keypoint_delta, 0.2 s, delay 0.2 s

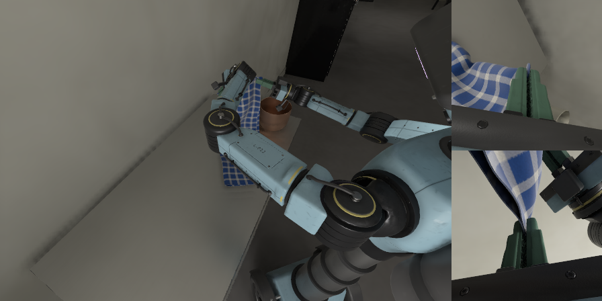R 140 432 816, -94 -25 24, -25 1 -97, 3. L -24 489 815, -41 70 58, -9 -67 74, 3. Camera 743, -1 73 68, 100 1 0

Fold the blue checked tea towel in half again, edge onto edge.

R506495482494497480498501489 L505497473501505495500499501
